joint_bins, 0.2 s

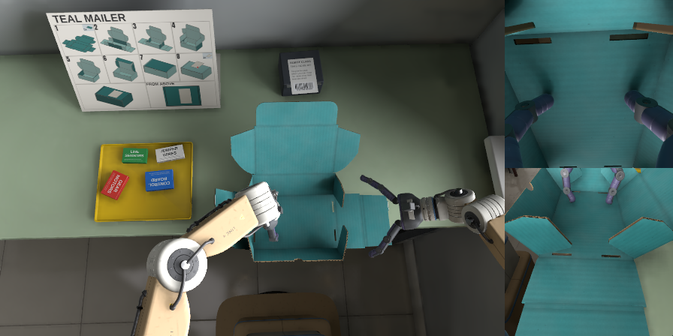R joints 72 48 -92 70 -38 50 126, 446 -206 878, 2 89 -45, 100 -2 0, 126, tips 0 -102 126, 0 102 129. L joints 95 -5 -116 59 -57 21 -21, 453 26 839, -1 -20 -98, 100 -3 -1, 72, tips 0 44 146, 0 -44 147. Torso joints 480. Base. Camera 264 91 1930, 30 -1 -96, -4 -100 0

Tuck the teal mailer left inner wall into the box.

114 111 132 120 138 117 128 255 128 128 128 128 128 128 128 128 128 128 128 128 128 154 128 128 128 128 128 128 128 128 128 128
